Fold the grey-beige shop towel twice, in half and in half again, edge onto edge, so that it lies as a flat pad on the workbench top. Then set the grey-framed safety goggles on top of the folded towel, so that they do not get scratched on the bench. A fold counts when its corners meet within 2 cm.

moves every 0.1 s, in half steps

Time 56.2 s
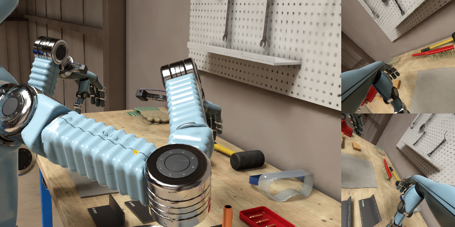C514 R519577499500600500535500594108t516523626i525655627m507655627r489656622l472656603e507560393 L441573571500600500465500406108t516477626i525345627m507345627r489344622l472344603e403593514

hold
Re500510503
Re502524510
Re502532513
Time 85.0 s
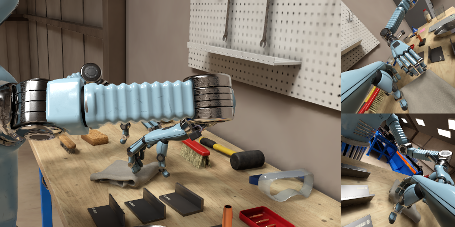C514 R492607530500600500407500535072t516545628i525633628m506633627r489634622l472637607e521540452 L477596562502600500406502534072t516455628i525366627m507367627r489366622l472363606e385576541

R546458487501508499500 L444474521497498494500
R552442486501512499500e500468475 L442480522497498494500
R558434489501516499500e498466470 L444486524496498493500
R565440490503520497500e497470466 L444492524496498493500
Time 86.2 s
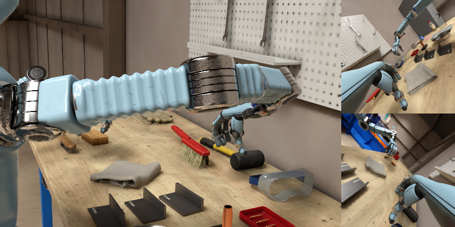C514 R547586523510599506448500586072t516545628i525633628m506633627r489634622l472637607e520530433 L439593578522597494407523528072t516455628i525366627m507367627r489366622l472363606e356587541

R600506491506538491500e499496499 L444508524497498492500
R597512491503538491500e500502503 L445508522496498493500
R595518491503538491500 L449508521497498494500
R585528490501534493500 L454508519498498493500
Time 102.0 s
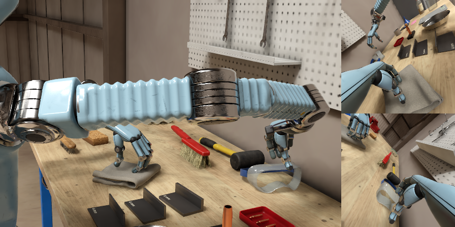C514 R578593519520598503485500599072t516545628i525633628m506633627r489634622l472637607e521536436 L472612552486599505407486534045t516441628i525380627m506380627r489380623l473377606e380585538

hold
hold
hold
L506496497501500499500
L511494494
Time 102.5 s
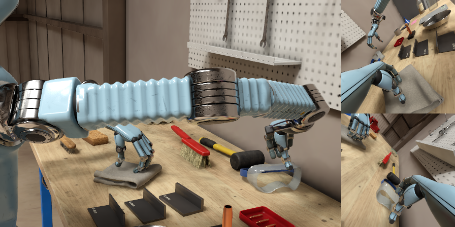C514 R578593519520598503485500599072t516545628i525633628m506633627r489634622l472637607e521536436 L473612551487599505407486534045t516441628i525380627m506380627r489380623l473377606e380583539

L510486493500502497500
L503480497
L497472500500500497500
L494468503499500496500
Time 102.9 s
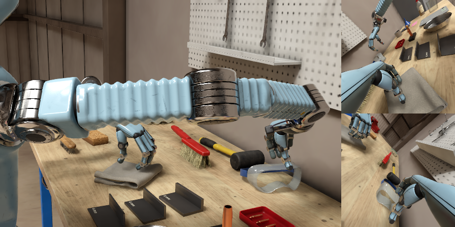C514 R578593519520598503485500599072t516545628i525633628m506633627r489634622l472637607e521536436 L475608551489599505407488535045t516441628i525380627m506380627r489380623l473377606e381582539

L483464509496500493500
L471462516496498490500
L455468526496498490500
L444474535496498490500
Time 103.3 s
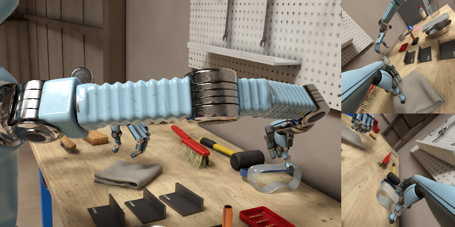C514 R578593519520598503485500599072t516545628i525633628m506633627r489634622l472637607e521536436 L469600554495600502406495534045t516441628i525380627m506380627r489380623l473377606e376582541

L436478543496496487500
R499500501 L430484546494496486500
R493498513500502500500 L423488548494496486500
R489498526500506500500 L419490552496496485500
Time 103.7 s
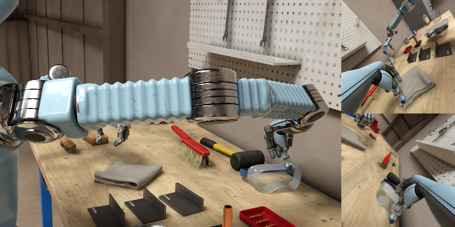C514 R577593520520598503486500599072t516545628i525633628m506633627r489634622l472637607e521536436 L454596564506600499405506531045t516441628i525380627m506380627r489380623l473377606e363585542

R488498533501506499500 L416494555494494483500
R488498533501504499500 L413498555493494482500
R486498531500504500500 L412500557493496482500
R488498533500506500500 L413502555495496482500
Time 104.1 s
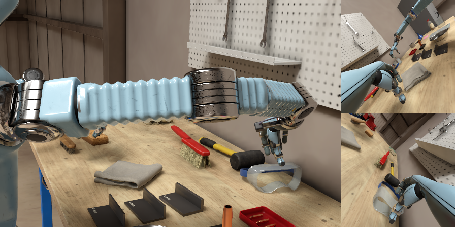C514 R575593528520598502490500600072t516545628i525633628m506633627r489634622l472637607e521536438 L436595576521598494406522527045t516441628i525380627m506380627r489380623l473377606e350588541

R486500531501506499500 L426502548496496485500
R488498530501504499500 L441502538496496487500
R495498517 L466502520498498493500
R499500504500502500500
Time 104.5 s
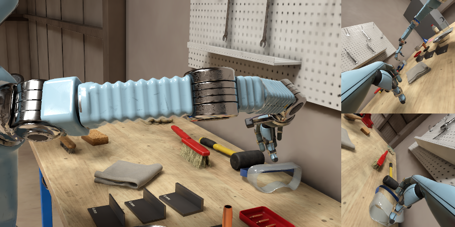C514 R573593534521598501493500600072t516545628i525633628m506633627r489634622l472637607e522536441 L424596585531595493408532524045t516441628i525380627m506380627r489380623l473377606e344589539

hold
R499498499 L501500499
hold
L504500499t500496499i500505500m500505500r500505500l500505500
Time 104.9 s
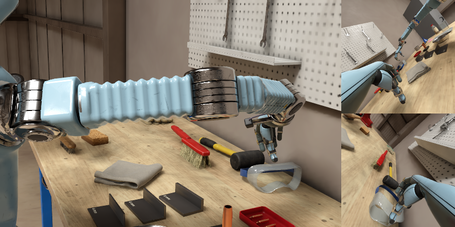C514 R573593534521598501494500600072t516545628i525633628m506633627r489634622l472637607e521535440 L424596585531595493408532524045t516441628i525380627m506380627r489380623l473377606e344589540

L524504490500502503500
R501500499 L549508478502504507500t500495500i500505501m500505500r500505500l500506500
R501500499 L567512471503506508500t500495500i500505501m500505500r500505500l500505500
L577514466503506508500t500498500i500501500m500501500
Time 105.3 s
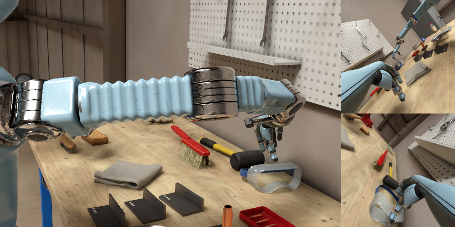C514 R573593534521598501494500600072t516545628i525633628m506633627r489634622l472637607e521536440 L431597581527596493408528526034t516436627i525386627m506386627r489385623l472383606e350589540

L579516465502506510500t500494499i499504499m500502499
L577518466503506508500t500498500i500502500m500502500
L576520468502506507500t500499499i500502500
L572524469502506507500
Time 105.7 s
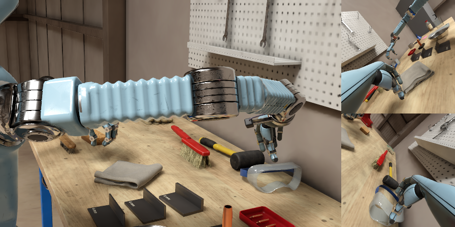C514 R573593533521598501494500600072t516545628i525633628m506633627r489634622l472637607e521536440 L450602573519598493407520532026t516432627i525389627m506389627r489388623l472386606e361588541

L559534474503504506500
L543544478503502503500
L525546485t500501500
L510544493
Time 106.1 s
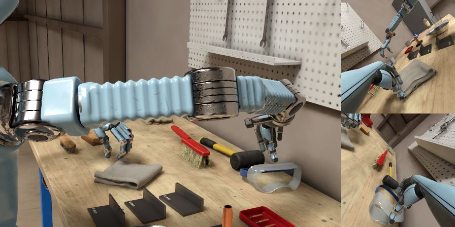C514 R573593533521598501494500600072t516545628i525633628m506633627r489634622l472637607e521536440 L460611568516599494408517534025t516431626i525390627m506390627r489388623l472386606e368590538

L503536497
L500528500
L500514500
hold
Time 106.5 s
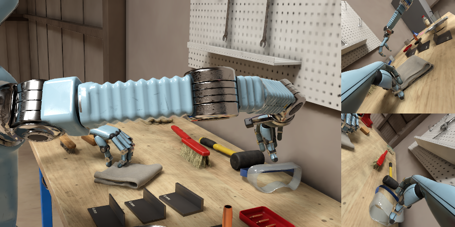C514 R573593533521598501494500600072t516545628i525633628m506633627r489634622l472637607e521536440 L461617568516598494408517534025t516432626i525390627m506390627r489388623l472386606e368592537

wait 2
L499504499
L499506499
Li500500501
L500506500
hold
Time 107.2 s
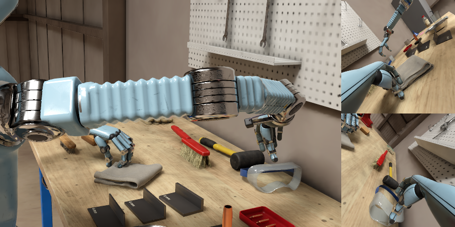C514 R573593533521598501494500600072t516545628i525633628m506633627r489634622l472637607e521536440 L461617568517598494408518534025t516432626i525390627m507390627r489388623l472386606e368592537

Lm501500500
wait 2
Lt500498502i500505500m500505501r500505500l500505500
Lt500497500
L497506500t500495500i500505500m499505501r500505500l500505500
Li500505500m499505500r500505500l500505500
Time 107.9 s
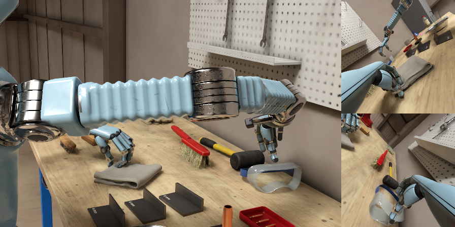C514 R573593533521598501494500600072t516545628i525633628m506633627r489634622l472637607e521536440 L461617568517598494408518534017t516427627i525394627m507394627r489394623l472391606e369592537

Li500505500m500505500r500505500l500505500
Li500506500m500505500r500505500l500505500
L496506501t500499500i500506500m500505500r500505500l500505500
Lt500494499i499506500m500505500r500505500l500505500
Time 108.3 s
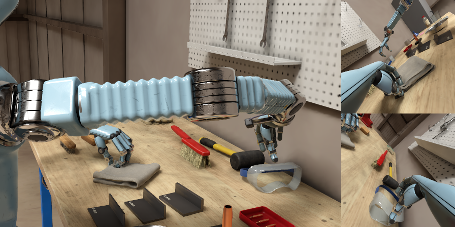C514 R573593533521598501494500600072t516545628i525633628m506633627r489634622l472637607e521536440 L461617568517598494408518534010t517425627i525399627m507399627r489400623l472397606e369592537

R500498500 Li499506500m500505500r500505500l500505500
Lt500497499i500501500m500505500r500505500l500505500
Lt500506502i500501500m500501500l500503500
L496506501t500496497i499509498m500506499r500505500l500505500
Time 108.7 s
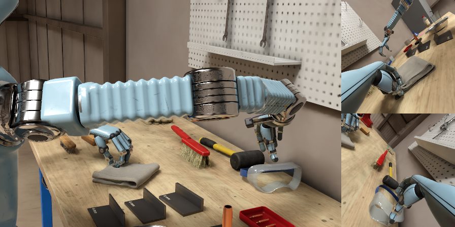C514 R573593533521598501494500600072t516545628i525633628m506633627r489634622l472637607e521536440 L461617568517598494408518534008t516425628i525401627m507401627r489406623l472404606e369592537

R499500501 Lt501488494i498513497m499508498
Lt501482492i497516496m499510498
hold
hold
hold
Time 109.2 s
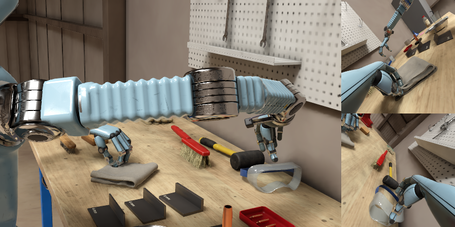C514 R573593533521598501494500600072t516545628i525633628m506633627r489634622l472637607e521536440 L461617568517598494408518534002t516423626i525405627m506404627r489409623l472407606e369592537

L497496500
L499486501
L501480504i498512496
L504476507500502500500
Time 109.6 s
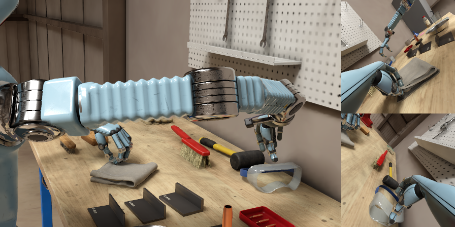C514 R573593534521598501494500600072t516545628i525633628m506633627r489634622l472637607e521536440 L461614568516599494408517534001t516423626i525406627m506405627r489410623l472407606e369590538

L507480510
L506486511
L504492507
L501496501501500501500
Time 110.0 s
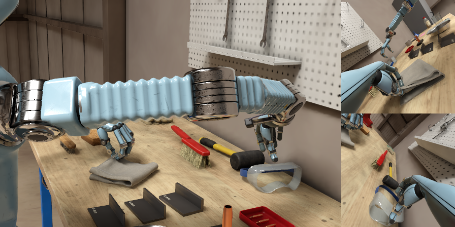C514 R573593534521598501494500600072t516545628i525633628m506633627r489634622l472637607e521536440 L463611570516599494408517535001t516423626i526406627m506405627r489410623l472407606e371587539

hold
hold
L503488497
L504476493499500499500
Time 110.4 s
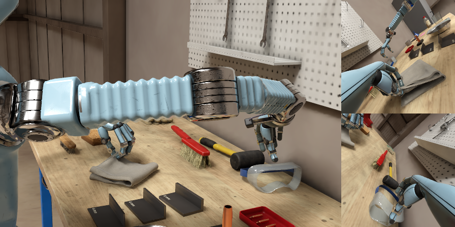C514 R573593534521598501494500600072t516545628i525633628m506633627r489634622l472637607e521536440 L463609570516599494408517535001t516423626i526406627m506405627r489410623l472407606e371587540

L507470490
L507472490
L507476493
L504482496
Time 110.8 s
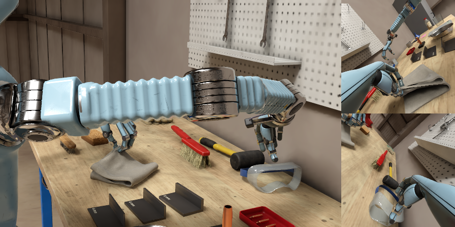C514 R573593534521598501494500600072t516545628i525633628m506633627r489634622l472637607e521536440 L465604568516599494408517535001t516423626i526406627m506405627r489410623l472407606e372585540

L500498503
L496516510
L495524511
L496524510
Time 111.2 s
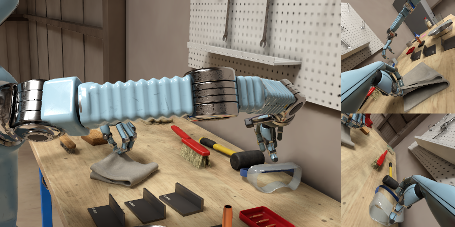C514 R573593534521598501494500600072t516545628i525633628m506633627r489634622l472637607e521536440 L464606570516599493408517535001t516423626i526406627m506405627r489410623l472407606e372585540

L496522510
L496522510
L496522507
L496520507
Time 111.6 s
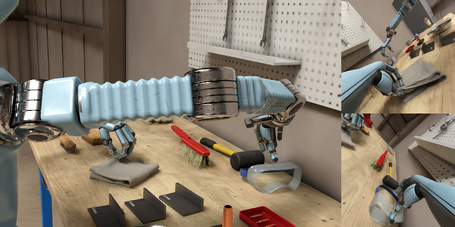C514 R573593534521598501494500600072t516545628i525633628m506633627r489634622l472637607e521536440 L464611572516598493408517535001t516423626i526406627m506405627r489410623l472407606e373586540

L497512503
hold
hold
hold
L499500501i496510497
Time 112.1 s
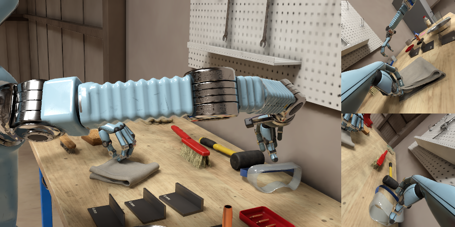C514 R573593534521598501494500600072t516545628i525633628m506633627r489634622l472637607e521536440 L464613572516599494408517535001t516423626i526406627m506405627r489410623l472407606e373586539

Lt501491497i498503498m500500499r499494500l500494501
Lt501504501i500488500m501487500r499482501l500483501
Lt501515501i500481500m500482500r500476500l500476500
Li499479500m500484500
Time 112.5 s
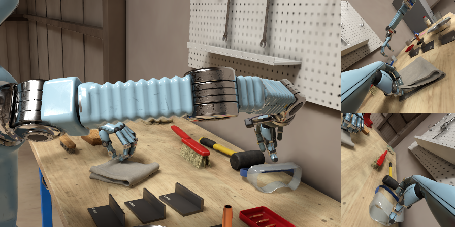C514 R573593534521598501494500600072t516545628i525633628m506633627r489634622l472637607e521536440 L464613572516599494408517535017t516427627i525395627m507393627r488393624l472390607e373586540

Lt500513500m500489500r500489499l501489499
Lt500504501i500495500
Lt500502500m500498500
hold
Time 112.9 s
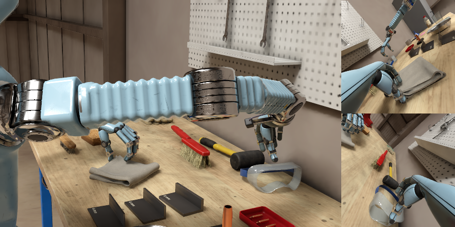C514 R573593534521598501494500600072t516545628i525633628m506633627r489634622l472637607e521536440 L464613572516599494408517535042t516441630i525382627m507383627r488382623l473380606e373586540

hold
hold
hold
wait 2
L499496499
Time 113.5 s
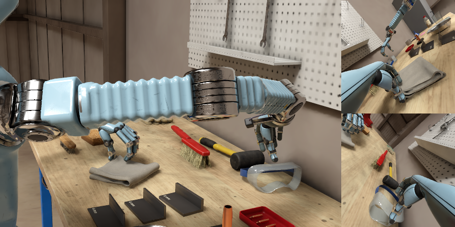C514 R573593534521598501494500600072t516545628i525633628m506633627r489634622l472637607e521536440 L464613572516599494408517535040t516439627i525382627m506383627r488382623l473380606e373586540

L496486501
L493474502
L489466503500500497500
L483464506
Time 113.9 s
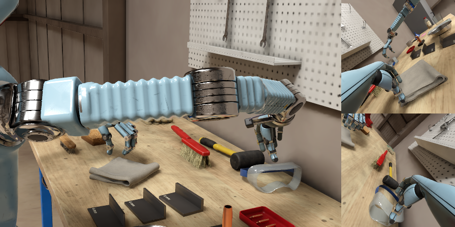C514 R573593534521598501494500600072t516545628i525633628m506633627r489634622l472637607e521536440 L462607573517598494408518535040t516439627i525382627m506383627r488382623l473380606e372585541

L473466510499498496500
L463466515499498496500
L449474521497500494500
L437480525497500492500
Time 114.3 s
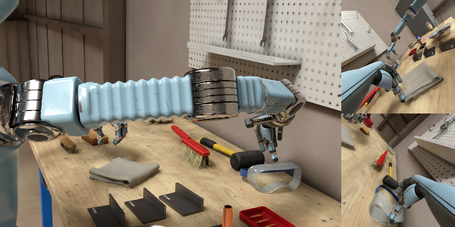C514 R573593534521598501494500600072t516545628i525633628m506633627r489634622l472637607e521536440 L455601576520598493408521534040t516439627i525382627m506383627r488382623l473380606e366584542

L425486528496498490500
L420488531496498490500
L417490534496498490500
L416492532497498492500
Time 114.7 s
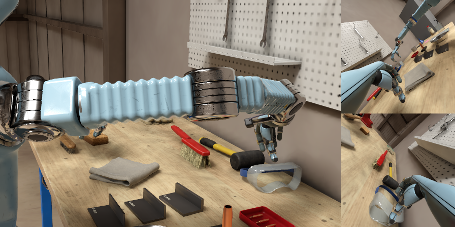C514 R573593534521598501494500600072t516545628i525633628m506633627r489634622l472637607e521536440 L438598583528596491410530531040t516439627i525382627m506383627r488382623l473380606e356585543

L424494530497498492500
L437496525497498494500
L463498515497500497500
hold
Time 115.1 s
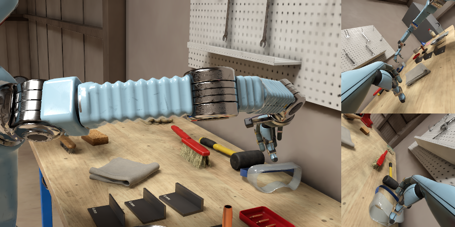C514 R573593534521598501494500600072t516545628i525633628m506633627r489634622l472637607e521536440 L425597588533594489411535530040t516439627i525382627m506383627r488382623l473380606e350584543

hold
hold
hold
hold
L525502480504502507500
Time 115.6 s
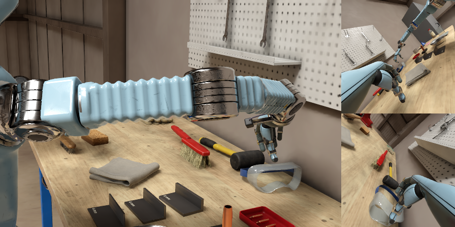C514 R573593534521598501494500600072t516545628i525633628m506633627r489634622l472637607e521536440 L425597588533594489411535530040t516439627i525382627m506383627r488382623l473380606e350584543

L550504460506506514500
L568506444506510520500
L580506435509512522500
L582508432510510524500
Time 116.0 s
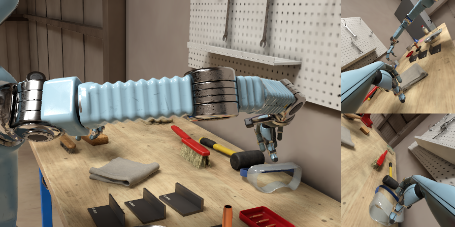C514 R573593534521598501494500600072t516545628i525633628m506633627r489634622l472637607e521536440 L438599577518598493409520537040t516439627i525382627m506383627r488382623l473380606e357585543

L582510432510510524500
L580512435510510521500
L580516438512510520500
L574522444512508520500
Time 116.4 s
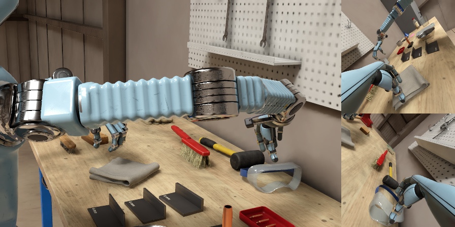C514 R573593534521598501494500600072t516545628i525633628m506633627r489634622l472637607e521536440 L455602563500600500411500545040t516439627i525382627m506383627r488382623l473380606e369583542

L567526451510506518500
L556530462507504513500
L546532472506500508500
L534528480
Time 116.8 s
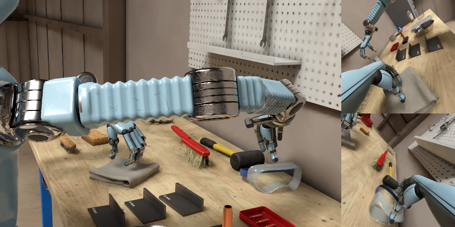C514 R573593534521598501494500600072t516545628i525633628m506633627r489634622l472637607e521536440 L467608555489599506413488547040t516439627i525382627m506383627r488382623l473380606e380581540

L525520485501500501500
L520514488
L518506490
L517502491
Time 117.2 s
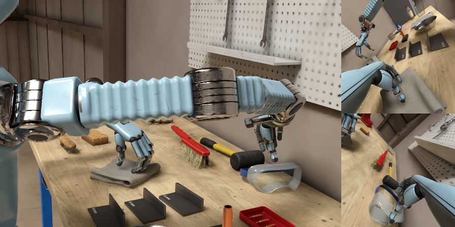C514 R573593534521598501494500600072t516545628i525633628m506633627r489634622l472637607e521536440 L473612552487599507413485547040t516439627i525382627m506383627r488382623l473380606e384581539

L514500491
L514500491
L514498491
hold
